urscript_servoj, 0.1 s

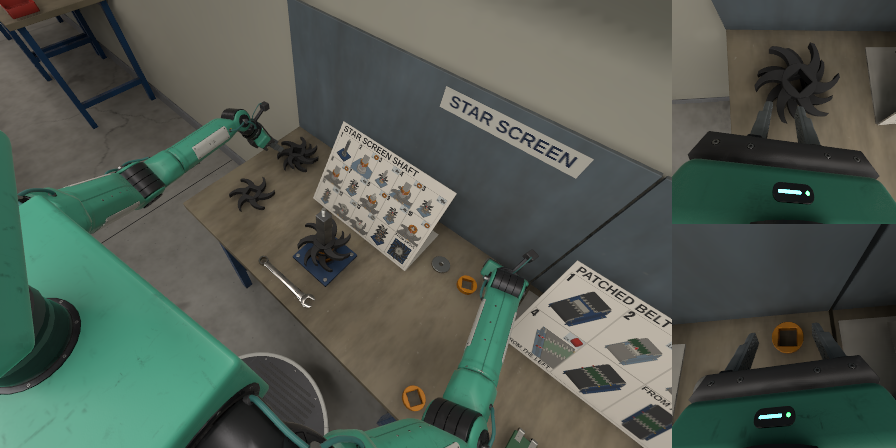R joints 32 28 -23 59 -153 40 10, 790 -436 63, 70 -5 -71, -7 -100 1, 80. L joints 40 32 -26 51 -121 53 -32, 788 441 88, 54 -23 -81, -38 -93 1, 34. Torso joints 778. Base. Camera 147 -255 956, 46 30 -83, 57 -82 2
servoj([0.5574, 0.4939, -0.3965, 1.0372, -2.6635, 0.7055, 0.1829]) # right
rq_move(70) # right
servoj([0.7013, 0.5660, -0.4501, 0.8925, -2.1036, 0.9218, -0.5563]) # left
rq_move(176) # left
set_torso([0.778])
set_base([0.000, 0.000, 0.0000])

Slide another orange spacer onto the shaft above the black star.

servoj([0.5699, 0.4786, -0.3977, 0.9934, -2.6685, 0.6744, 0.1793]) # right
servoj([0.7021, 0.5653, -0.4501, 0.8903, -2.1033, 0.9215, -0.5577]) # left
set_base([0.000, 0.000, -0.0002])
